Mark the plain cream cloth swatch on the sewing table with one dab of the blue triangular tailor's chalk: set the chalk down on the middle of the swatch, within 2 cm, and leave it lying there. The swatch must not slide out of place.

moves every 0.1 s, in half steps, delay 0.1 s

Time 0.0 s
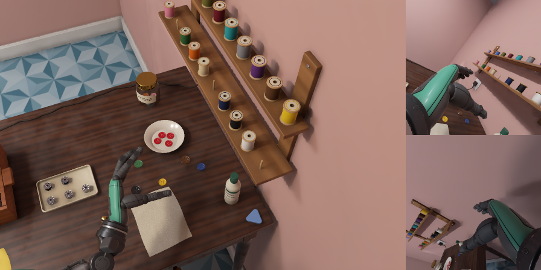C555 R538672274486509599599504514096t515488623i521606624m504606625r487607622l472604602e488707155 L477697368578503562557537426096t515512623i521394624m504394625r487393622l472396602e385691276

hold
Lm500502500
Li498500500m500519499r500511501l500502501
Li496500500m500544485r500542494l502524507
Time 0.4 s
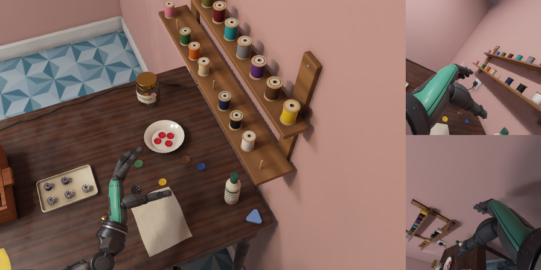C555 R538672274486509599599504514096t515488623i521606624m504606625r487607622l472604602e488707155 L477697368578503562557537426096t515512623i521394624m504395625r487393622l472396602e385691276

Li495500500m502555462r502563467l506554496
Lm502541456r503551448l507561468
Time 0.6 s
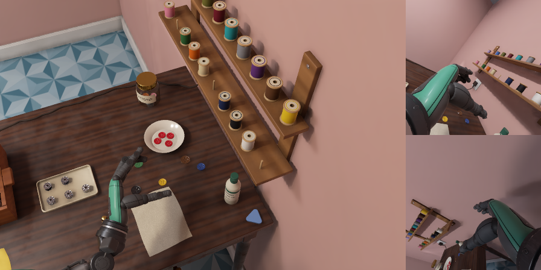C555 R538672274486509599599504514096t515488623i521606624m504606625r487607622l472604602e488707155 L477697368578503562557537426086t515512623i518395624m504428617r487422620l473411608e385691276

Li498500500m502518469l505539455
Ll501511465
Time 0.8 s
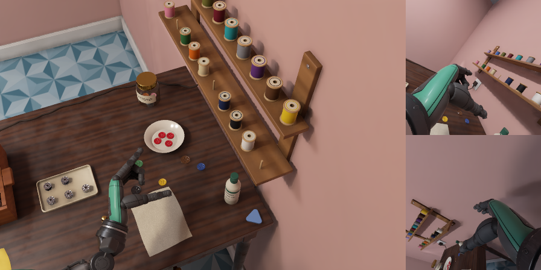C555 R538672274486509599599504514096t515488623i521606624m504606625r487607622l472604602e488707155 L477697368578503562557537426072t515512623i516396624m506455585r490460581l478459587e385691276

Lm500501494l500499484
Li500501500m500500495r500499495l500499494
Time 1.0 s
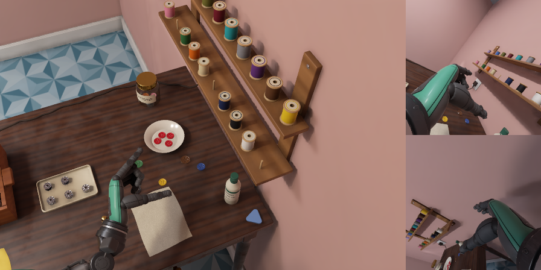C555 R538672274486509599599504514096t515488623i521606624m504606625r487607622l472604602e488707155 L477697368578503562557537426071t515512623i516395624m506457579r490460571l478462564e385691276

L514502489494498503500t500494501i500506501l501500497e505504503
L538508473485492505500t500489501i500511501e512512512
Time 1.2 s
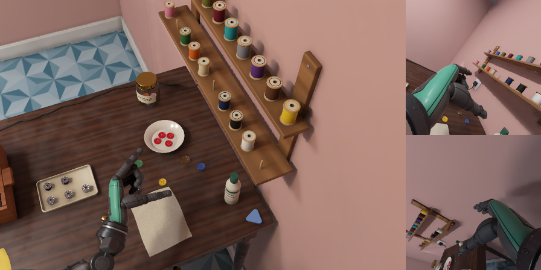C555 R538672274486509599599504514096t515488623i521606624m504606625r487607622l472604602e488707155 L477697367578503562557537426071t515512623i516396624m506457575r490460568l478461561e385691276

L560516460475486509500t500488501i500514498r500500499e530526519
L575522457470484512500t500489499i499514492e550542527
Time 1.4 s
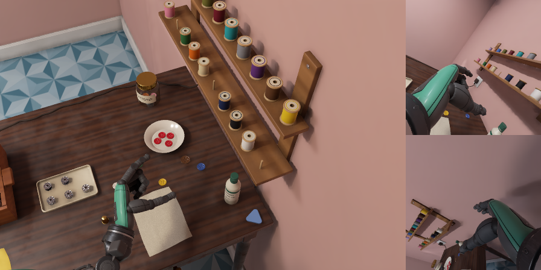C555 R538672274486509599599504514096t515488623i521606624m504606625r487607622l472604602e488707155 L481699364576509565559533426059t515504624i516404625m506456574r490459566l479461560e386692277

L582528458466484515500t500489494i500514485e569552521
L582530458466484515500t500488485i500510485e581554521
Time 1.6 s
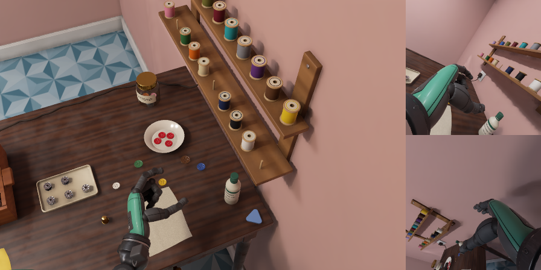C555 R538672274486509599599504514096t515488623i521606624m504606625r487607622l472604602e488707155 L489702360571520568562527427046t515497624i515415620m506456574r490460566l479461560e391696279

L582530458466484513500t500489484i500503492e592550521
L582534458466486513500t500492493i500503498l500500499e600544534
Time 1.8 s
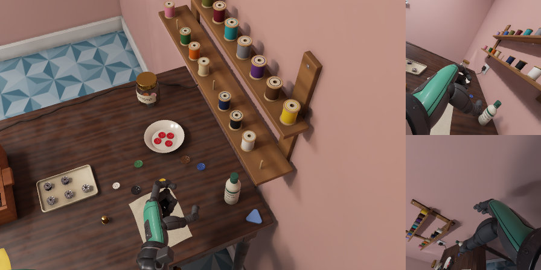C555 R538672274486509599599504514096t515488623i521606624m504606625r487607622l472604602e488707155 L497705355566531569566522428034t516488615i516422609m506456574r490460566l479461560e399701281

L582536462466486515500t500490501i502511496m500500498r500500497l500500498e609536538
L583538468466484515500t500500499i500501499m501500500r500500499l500499500e615528539
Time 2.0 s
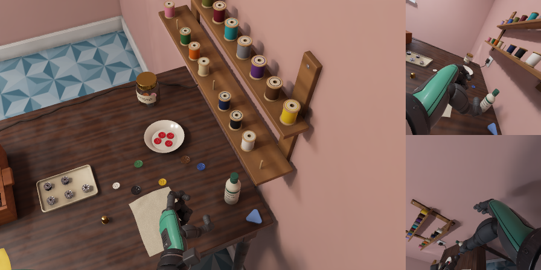C555 R538672274486509599599504514096t515488623i521606624m504606625r487607622l472604602e488707155 L506709351560542568569516429029t515484610i516423609m506456574r490460566l479461559e410706284

L584540472466484513500t501494495i501505498m500500499r500500499l500500499e620516540
L581544478466484513500t500504495i499494501m500500501r500500501l500500501e619508526
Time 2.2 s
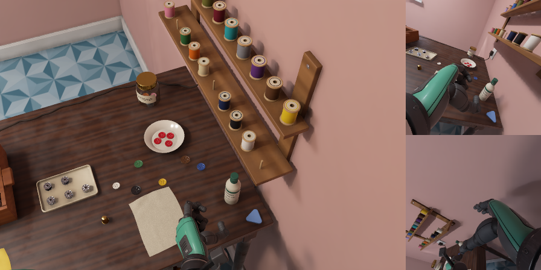C555 R538672274486509599599504514096t515488623i521606624m504606625r487607622l472604602e488707155 L514714348554553565572511432024t516481610i517427607m506456573r490460565l479461559e422709288

L575548490468486514500t500503498r500500501e613502503
L569552499468486512500i499495501e604496490
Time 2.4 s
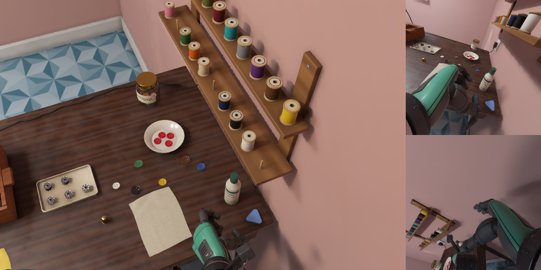C555 R538672274486509599599504514096t515488623i521606624m504606625r487607622l472604602e488707155 L522719346548563562576506435025t516481607i516426607m506456573r490460565l479461559e434710291

L552546508471488510500
L533538514477492508500t500501500
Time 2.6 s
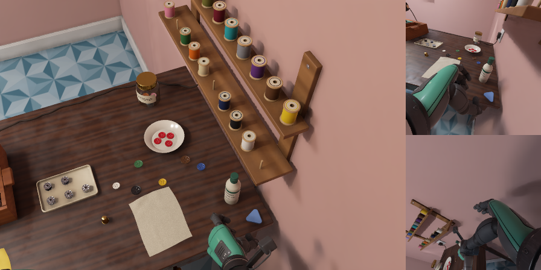C555 R538672274486509599599504514096t515488623i521606624m504606625r487607622l472604602e488707155 L529725346542571557579503439029t516483607i516423607m506456574r490460566l479461560e445710290

L516524511487496505500
L505510505
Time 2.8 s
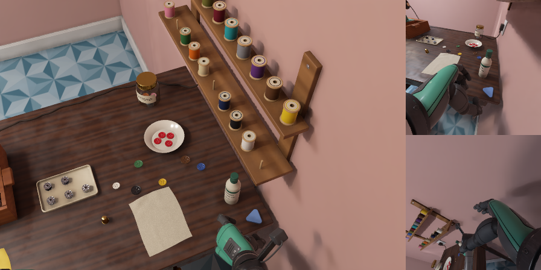C555 R538672274486509599599504514096t515488623i521606624m504606625r487607622l472604602e488707155 L532729347538576553580501441029t516484607i516422608m506456574r490460566l479461560e452709290

hold
L498500500500500500500
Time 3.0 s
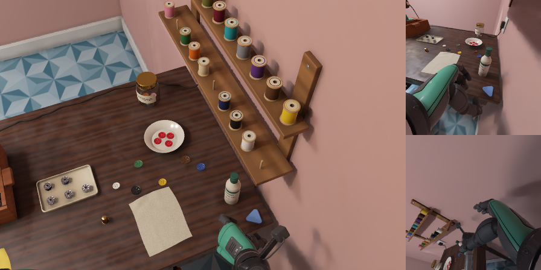C555 R538672274486509599599504514096t515488623i521606624m504606625r487607622l472604602e488707155 L532729347538576552581500441030t516484607i516422608m506456574r490460566l479461560e453708290

hold
L511506516496500503500
L528516540493500505500
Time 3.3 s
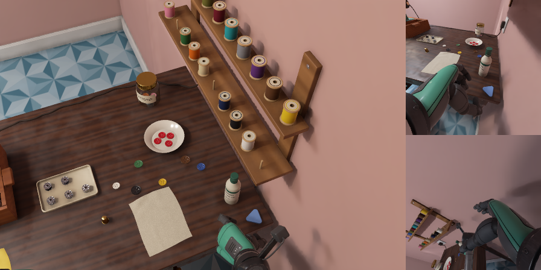C555 R538672274486509599599504514096t515488623i521606624m504606625r487607622l472604602e488707155 L532729347538577552581500441030t516484607i516422608m506456574r490460566l479461560e453708290

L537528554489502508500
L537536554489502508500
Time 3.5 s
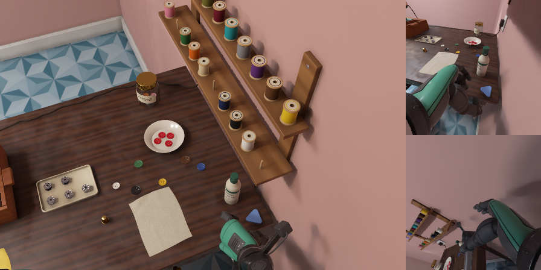C555 R538672274486509599599504514096t515488623i521606624m504606625r487607622l472604602e488707155 L535731351536578550581500441030t516484607i516422608m506456574r490460566l479461560e457707292

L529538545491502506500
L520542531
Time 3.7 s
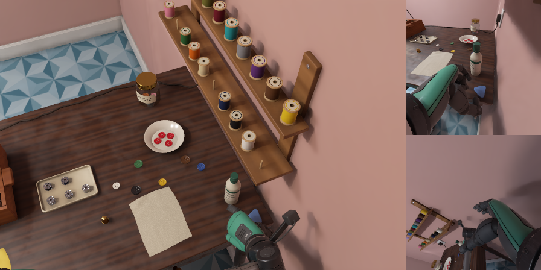C555 R538672274486509599599504514096t515488623i521606624m504606625r487607622l472604602e488707155 L538735356534581547580501440030t516484607i516422608m506456574r490460566l479461560e462705294

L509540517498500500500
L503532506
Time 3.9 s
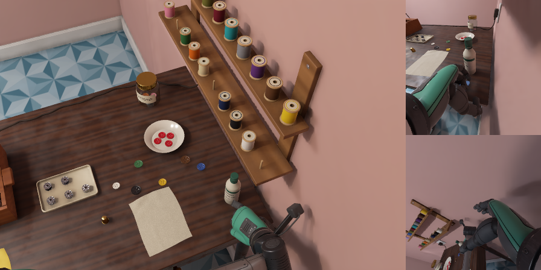C555 R538672274486509599599504514096t515488623i521606624m504606625r487607622l472604602e488707155 L541739360533583545580500440030t516484607i516422608m506456574r490460566l479461560e465703296

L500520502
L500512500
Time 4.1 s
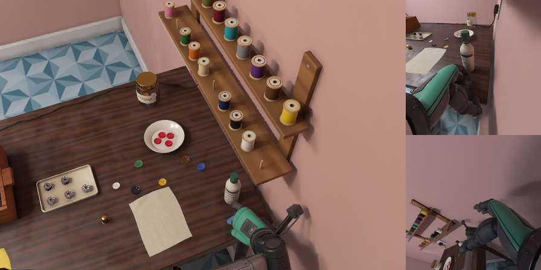C555 R538672274486509599599504514096t515488623i521606624m504606625r487607622l472604602e488707155 L541743361533583545580500440030t516484607i516422608m506456574r490460566l479461560e466703296

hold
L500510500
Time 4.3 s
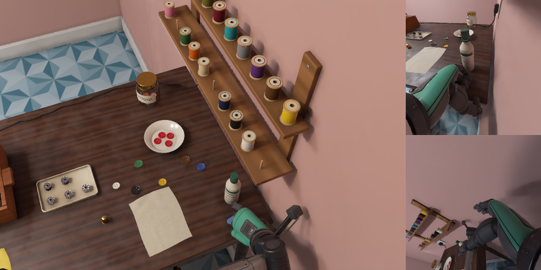C555 R538672274486509599599504514096t515488623i521606624m504606625r487607622l472604602e488707155 L541743361533583545580501440030t516484607i516422608m506456574r490460566l479461560e466703296

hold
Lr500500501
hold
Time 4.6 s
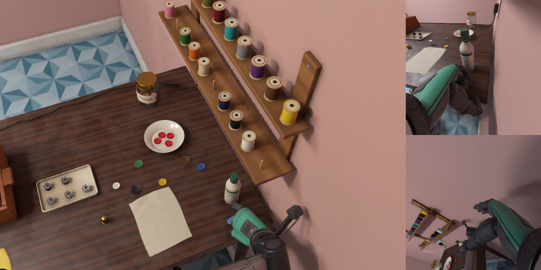C555 R538672274486509599599504514096t515488623i521606624m504606625r487607622l472604602e488707155 L541744361533583545580501440030t516484607i516422608m506456574r490460566l479461560e466703296

L500498500e493500507
L500478500
L488460490504504497500
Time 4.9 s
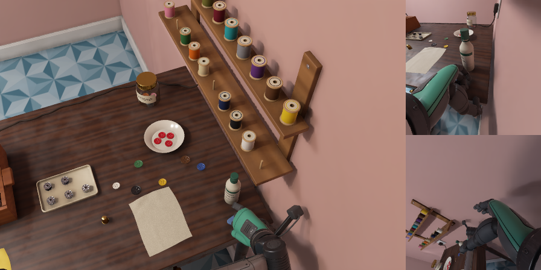C555 R538672274486509599599504514096t515488623i521606624m504606625r487607622l472604602e488707155 L541743361533583545580501440030t516484607i516422608m506456574r490460566l479461560e466703296

L465450468505512495500
L438458455507518493500
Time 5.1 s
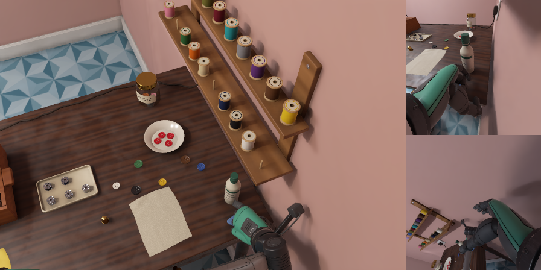C555 R538672274486509599599504514096t515488623i521606624m504606625r487607622l472604602e488707155 L541740360534583545580500439030t516484607i516422608m506456574r490460567l479461560e464703297

L418472452509524492500
L414488463509524492500e368522488
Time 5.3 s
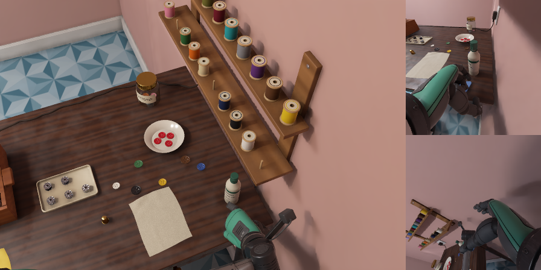C555 R538672274486509599599504514096t515488623i521606624m504606625r487607622l472604602e488707155 L535735355539581544576500435030t516484607i516422608m506456574r490460567l479461560e455707294

L421498478507522495500e378508499
L446502492506514497500
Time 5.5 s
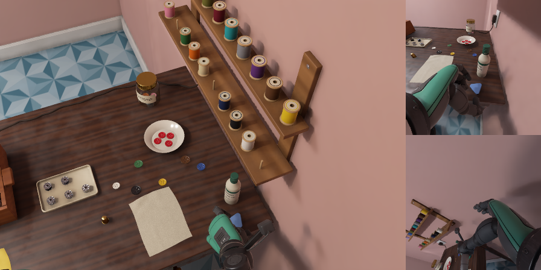C555 R538672274486509599599504514096t515488623i521606624m504606625r487607622l472604602e488707155 L526733351545578543570500428030t516484607i516422608m506456574r490460567l479461560e441710292

L475502499
L496500499
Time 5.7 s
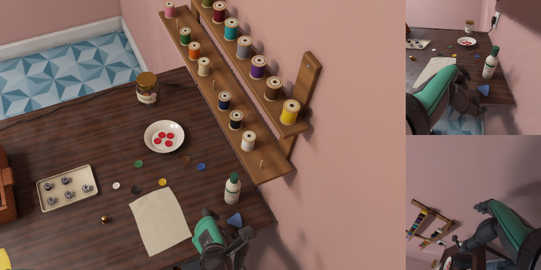C555 R538672274486509599599504514096t515488623i521606624m504606625r487607622l472604602e488707155 L520733350548577542565500424030t516484607i516422608m506456574r490460567l479461560e432710293

L500498500500500500500
hold
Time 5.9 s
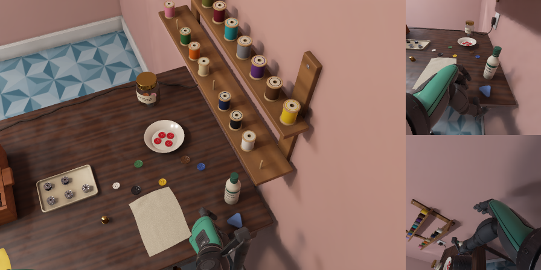C555 R538672274486509599599504514096t515488623i521606624m504606625r487607622l472604602e488707155 L519734350548577542565501424030t516484607i516422608m506456574r490460567l479461560e431710293

hold
L512502508498500502500
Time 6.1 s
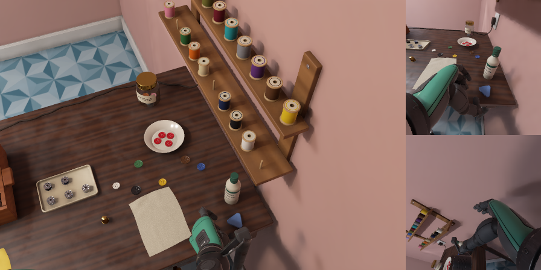C555 R538672274486509599599504514096t515488623i521606624m504606625r487607622l472604602e488707155 L519733350549577542565500424030t516484607i516422608m506456574r490460567l479461560e431710293

L531506525495502507500
L545512534492504510500
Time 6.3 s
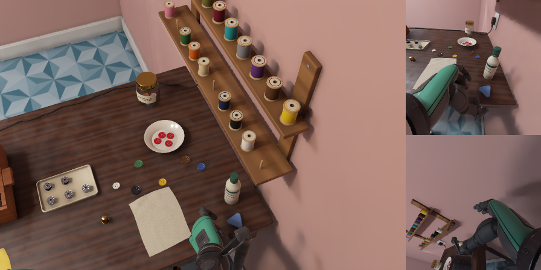C555 R538672274486509599599504514096t515488623i521606624m504606625r487607622l472604602e488707155 L520734351548577542565501424030t516484607i516422608m506456574r490460567l479461560e432710293

L543520535490504510500
L532528527491504508500
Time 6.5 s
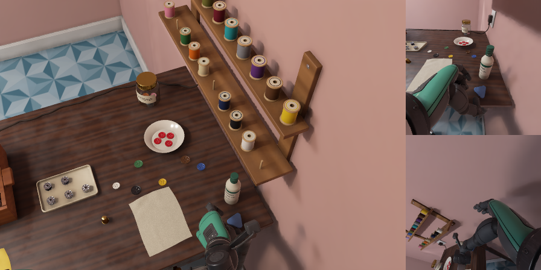C555 R538672274486509599599504514096t515488623i521606624m504606625r487607622l472604602e488707155 L525735354546580539564501423030t516484607i516422608m506456574r490460567l479461560e437709295

L517532517
L507532507
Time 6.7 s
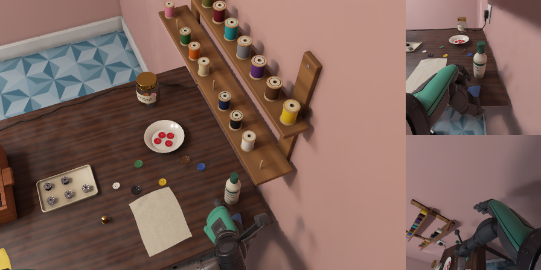C555 R538672274486509599599504514096t515488623i521606624m504606625r487607622l472604602e488707155 L528738357544583536563500422030t516484607i516422608m506456574r490460567l479461560e442709297

L502526500
L500518498
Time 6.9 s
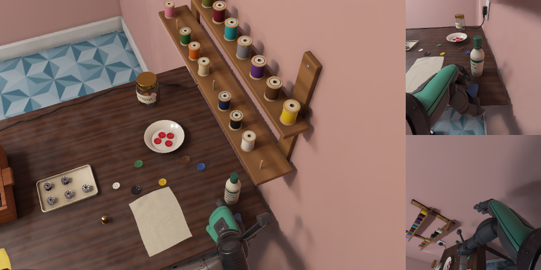C555 R538672274486509599599504514096t515488623i521606624m504606625r487607622l472604602e488707155 L529741358544583535562500422030t516484607i516422608m506456574r490460567l479461560e443709297

L498512498
L498506500
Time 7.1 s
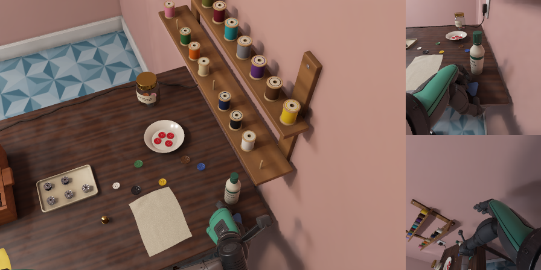C555 R538672274486509599599504514096t515488623i521606624m504606625r487607622l472604602e488707155 L529743358544583535562500422030t516484607i516422608m506456574r490460567l479461560e443709297

L500502500
hold
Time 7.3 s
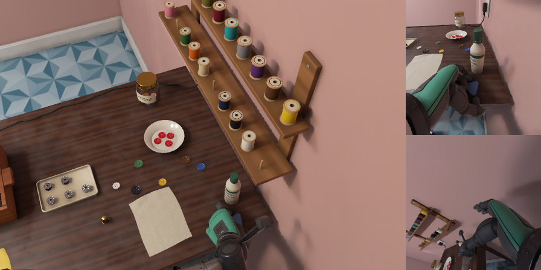C555 R538672274486509599599504514096t515488623i521606624m504606625r487607622l472604602e488707155 L529744358544583535562500422030t516484607i516422608m506456574r490460567l479461560e443709296

hold
Lt500499500i500501500
Lt501495500i501505500
hold
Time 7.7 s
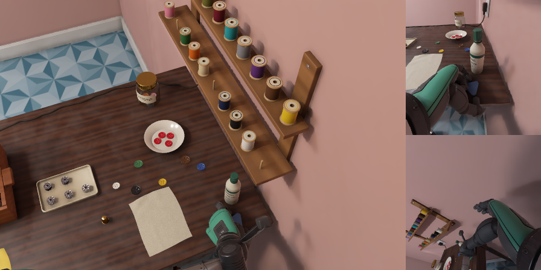C555 R538672274486509599599504514096t515488623i521606624m504606625r487607622l472604602e488707155 L529744358544583535562500422029t516484607i516422608m506456574r490460567l479461560e443709296

Lt501495500i501505500
Li500505500
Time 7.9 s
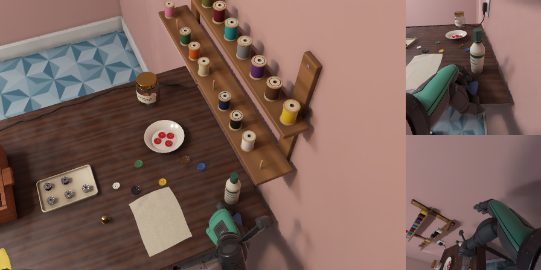C555 R538672274486509599599504514096t515488623i521606624m504606625r487607622l472604602e488707155 L529744358544583535562500422024t517481607i517426608m506456574r490460567l479461560e443709296

Li500505500
Lt500498499i500505500
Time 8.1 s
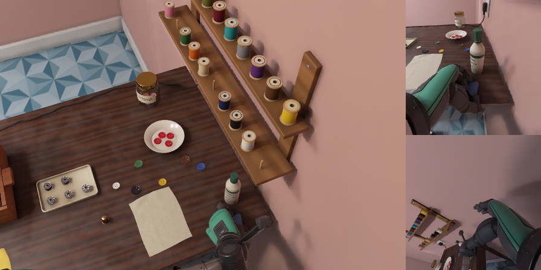C555 R538672274486509599599504514096t515488623i521606624m504606625r487607622l472604602e488707155 L529744358544583535562500422021t517478607i517429608m506456574r490460567l479461560e443709296

Lt499501499i500501499r500500499
Lt499498499i500503499m500500498r500500497l500500498
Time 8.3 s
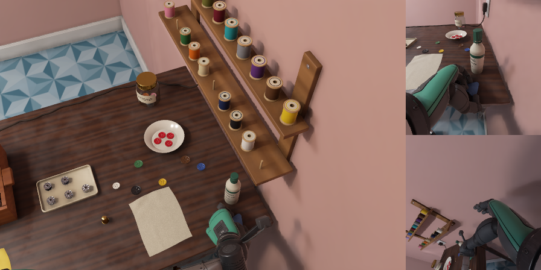C555 R538672274486509599599504514096t515488623i521606624m504606625r487607622l472604602e488707155 L529744358544583535562500422020t517479607i517430608m506456574r490460567l479461560e443709296

Lt500497499i501504498m500500497l501500497
Lt501494498i501506498m500500497r500500497
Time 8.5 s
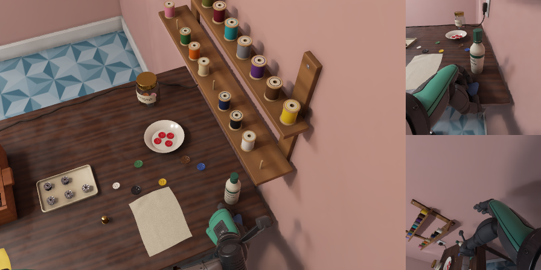C555 R538672274486509599599504514096t515488623i521606624m504606625r487607622l472604602e488707155 L529744358544583535562500422020t516479606i517431608m506456574r490460565l479461559e443709296

Li501507498m500500497r500500497l501499497
Lt500496499i501505499m500500497r500500497
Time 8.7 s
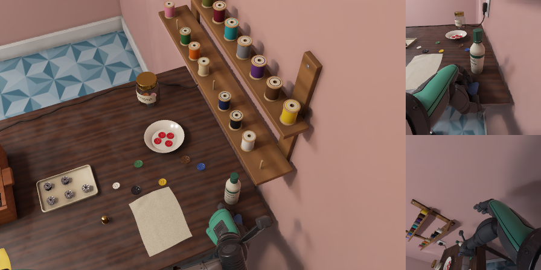C555 R538672274486509599599504514096t515488623i521606624m504606625r487607622l472604602e488707155 L529744358544583535562500422020t517478607i517430608m506456571r490460564l479461557e443709296

L500496500t499498499i500504499m500500497r500500497l500500498
L500488500m500500497r500499498l500499498
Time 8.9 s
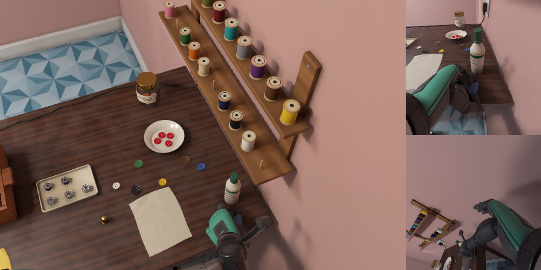C555 R538672274486509599599504514096t515488623i521606624m504606625r487607622l472604602e488707155 L529744358544583535562500422020t518478607i517430608m506456569r490460562l479460555e443709296

L495476497502500498500e491500508
L488464492503500495500
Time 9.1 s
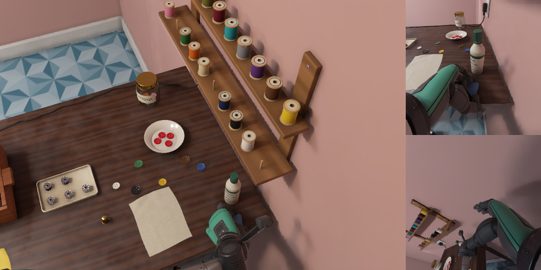C555 R538672274486509599599504514096t515488623i521606624m504606625r487607622l472604602e488707155 L529743358544583535562500422020t517478607i517430608m506456568r490460560l479460554e443709296

L479456486505500495500
L471452477507500493500
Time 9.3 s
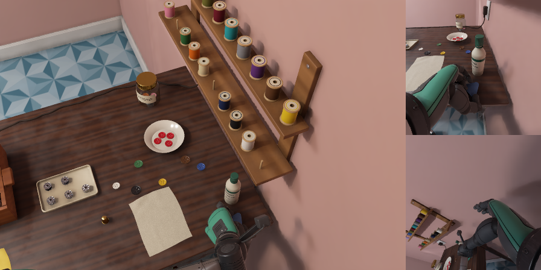C555 R538672274486509599599504514096t515488623i521606624m504606625r487607622l472604602e488707155 L528740357545582536562500422020t517478607i517430608m506456567r490459560l479459554e441709297

L474464479t500497499i501505498
L486482488504500497500r499499499
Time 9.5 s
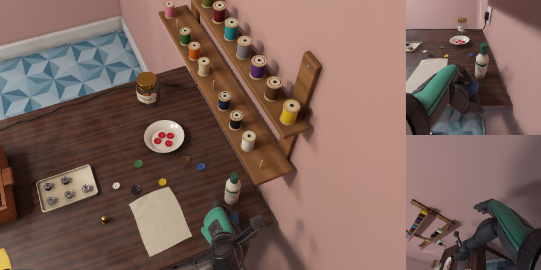C555 R538672274486509599599504514096t515488623i521606624m504606625r487607622l472604602e488707155 L525735355547580538562500422020t517478607i517430608m506456567r490459560l479459554e437709296

Lt500496499i501506498m500499499l500500499
Lt500497498i501505498m500499498r500499498
